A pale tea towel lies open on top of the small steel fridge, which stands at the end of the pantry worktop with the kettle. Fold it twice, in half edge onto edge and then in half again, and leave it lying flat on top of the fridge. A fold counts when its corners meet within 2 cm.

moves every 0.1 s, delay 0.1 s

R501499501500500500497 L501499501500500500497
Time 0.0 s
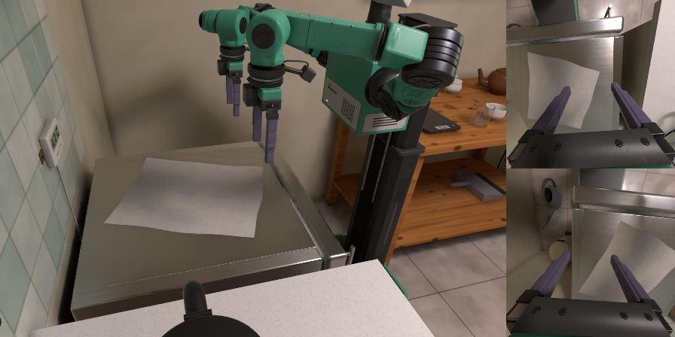C534 R488613497500600500528500404080e510563565 L509599413500600500528500404080e583548413

R503503498500504500500 L499504501501504501500
R506508493500511500495 L497512501503511503497
R508511489500515500500 L495518501504515505500
R509512487500517500497 L495519500504517505497
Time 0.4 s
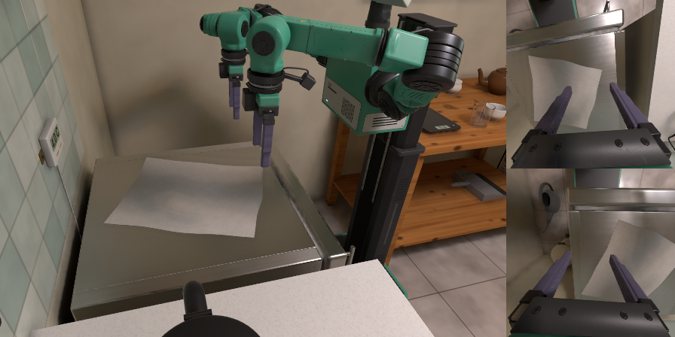C534 R490616494500600500514500401075e510564563 L507604414496600504514504401074e584551411

R509512487500517500500 L495518500504517505500
R509512488499517500497 L495519501504516505497
R509512489499517500500 L495519502503516506500
R509512489500516500500 L495518502503517507497
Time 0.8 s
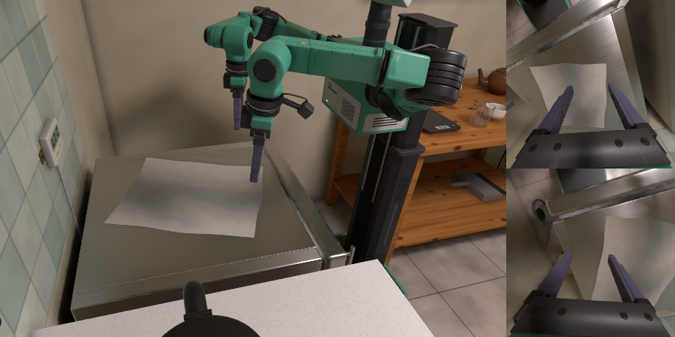C534 R494622488500600500488500401069e509565558 L505612413491599511488510401068e585556407

R508512489500516500500 L495518501503517507500
R508512488499517501495 L495519501503516507497
R509513488499517501500 L495519501502516507500
R509512488500516500497 L495518501502516508497
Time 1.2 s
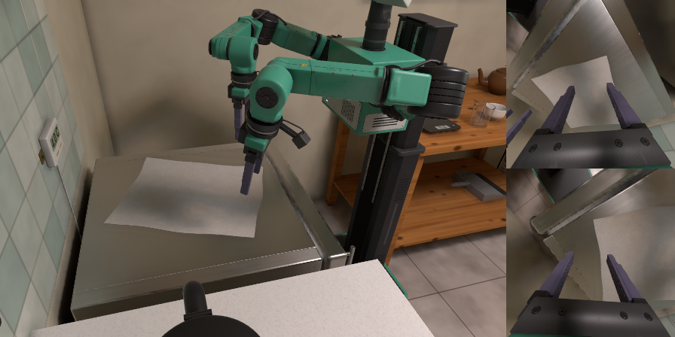C534 R497628482500600500463500407064e509567554 L502621413485597519462512408062e586562405

R508512489500516500500 L494518502502516508500
R508512489499517500500 L494518502501516508500
R508512489499517500500 L495518501501515509500
R509512489499517500495e501502487 L495518501501515509495
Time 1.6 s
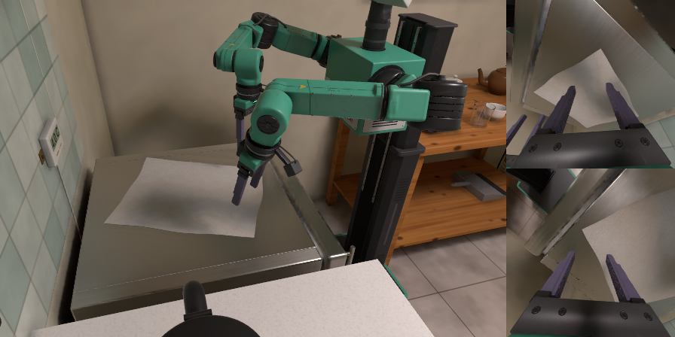C534 R501633477500600500440500420061e509568548 L499630414478594526440508421059e587567403

R509512488499516500500e502501487 L495518501501515509500
R508511488500516500500 L495518501501515509500
R506508492500512500500 L496513501500510507500
L499504501500504503500
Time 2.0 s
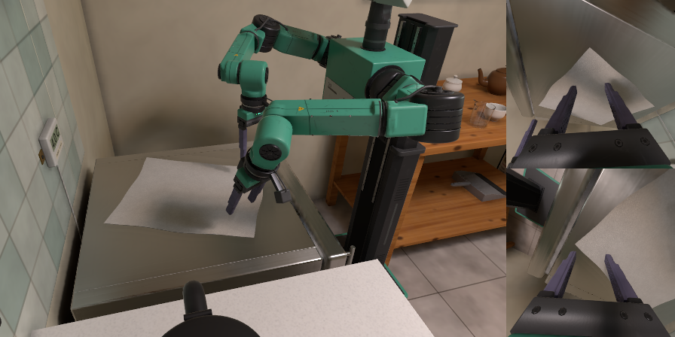C534 R504638471500600501424501435056e510569543 L497638413473591532424501435054e587571402

L501499502500501501500
hold
hold
hold
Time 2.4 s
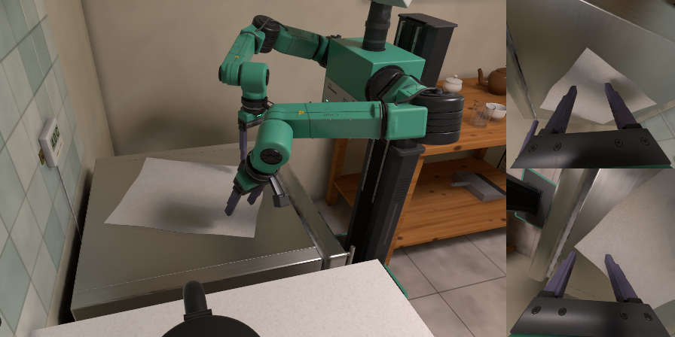C534 R504638472500600500423500436056e509569543 L497638414473591533423500436054e587571402

R501499501
L501498502
hold
R501499502
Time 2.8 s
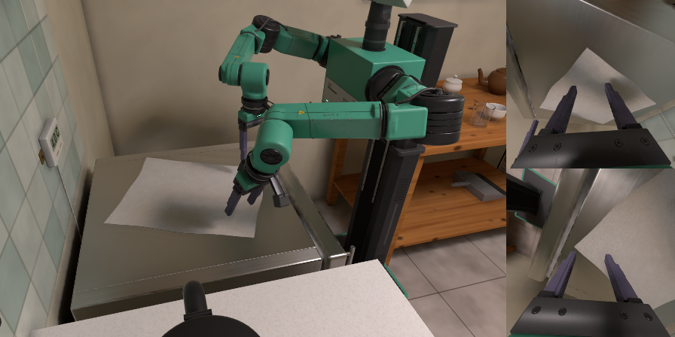C534 R504638472500600500423500436056e509569543 L497637414473590533423500436054e587571402

hold
R501499501
R501501501 L501502501
R501509501 L501510502
R501519502 L502518502e494498501
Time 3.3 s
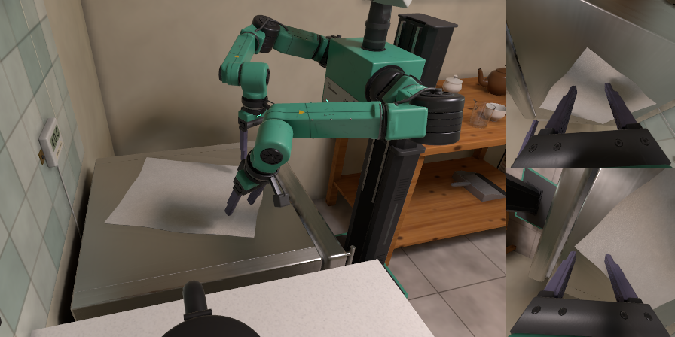C534 R504639472500600500423500436056e509570543 L497638414473590533423500436054e587571402

R500524501 L502523501e493497502
R500525501 L501524501e491499502
R501522501 L501521501e491500502
R501516502 L501515501
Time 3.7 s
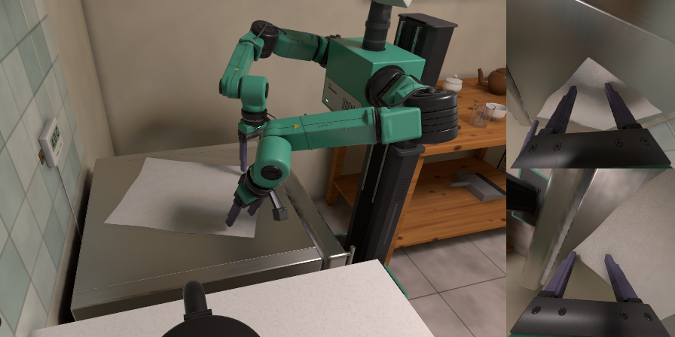C534 R504650472500600501423501436056e509574542 L497649414473590533423500436054e584570402

R501508502 L501508501
hold
hold
R498507500500499500490 L502507501499500499490
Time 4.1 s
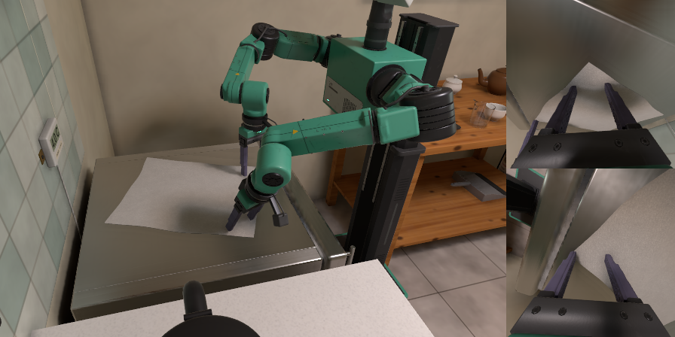C534 R504651472500600500423500436056e508575542 L497650414472590533423500436054e583570402

R497507499500499500490 L502507501499500499490
R496507498500500500490 L503507502500500499490
R495507498501500500490 L502507501500500499490
R495507497500500500490 L502507501499500499490
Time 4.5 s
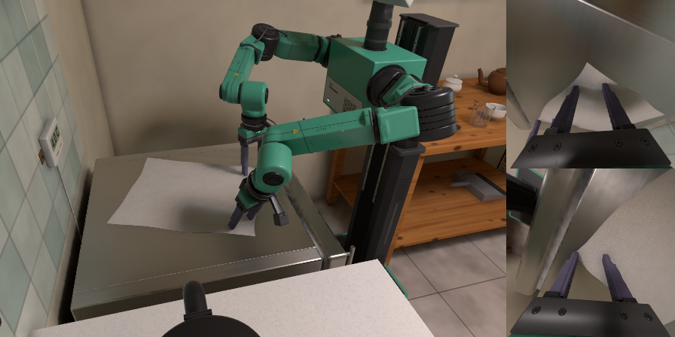C534 R504651471500600500424500435046e509576541 L498650415472590533423500436036e583570402

R495507498500500500490 L502507500499500499490
R495507498500500500490 L502507501500500499490
R495507498501500500490 L502507500500500499490
R495507498501500500490 L502507500499500499490
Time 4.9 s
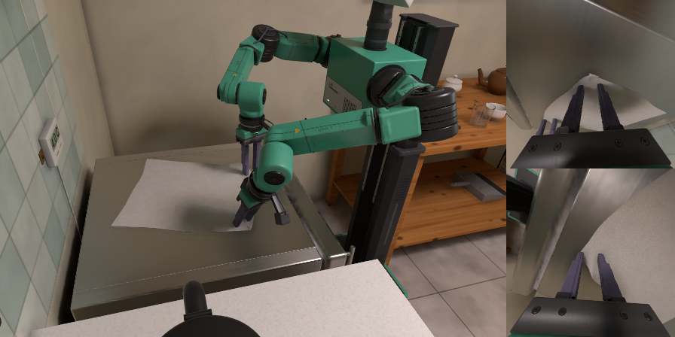C534 R502651470500600499424500436022e509576539 L498650415472590533424500436017e584570402

R495507498500500500490 L502507500499500499492
R495507498500500500492 L502507500500500499492
R495505498501500500494 L502505500
R497498499 L502498500
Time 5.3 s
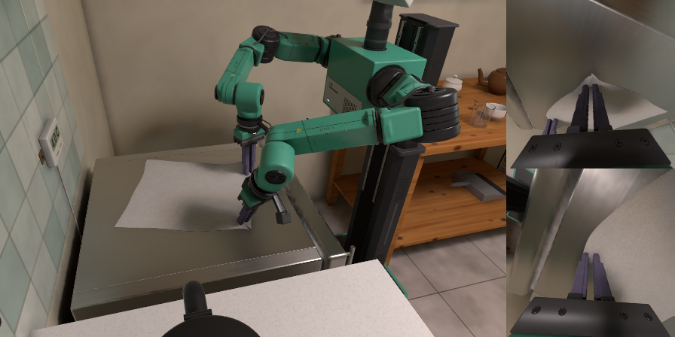C534 R501651468500600499424499436003e509577538 L499650416472590533423499436006e585571402

R498488501 L501488500499500499495
R500480502 L501480500
R503478502 L502477502
R503486502 L503486503
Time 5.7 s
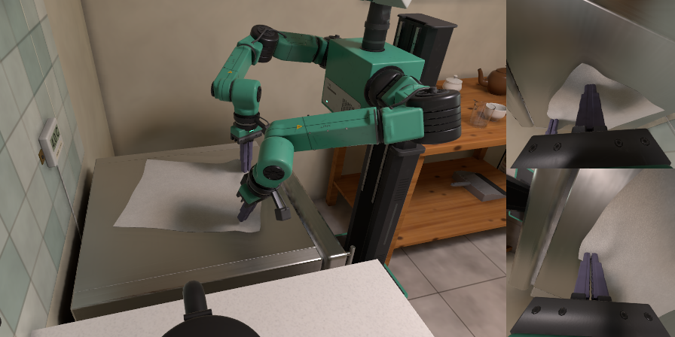C534 R499646468500600500424500436003e509573539 L499645415473591532423500436000e588569402

hold
L500500500
hold
hold
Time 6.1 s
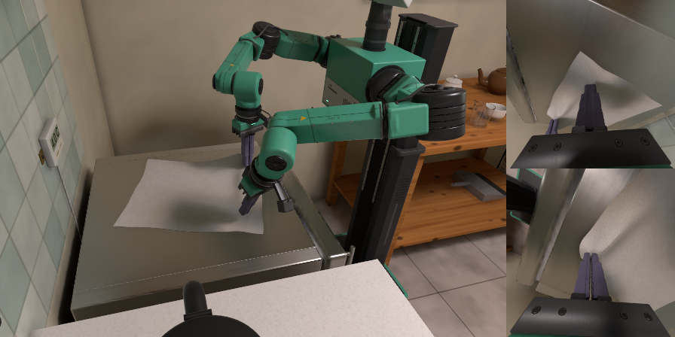C534 R500643468500600500424500436003e510573539 L499643415473591532423500436000e588569402

hold
hold
L501499501
L501499501500500500527
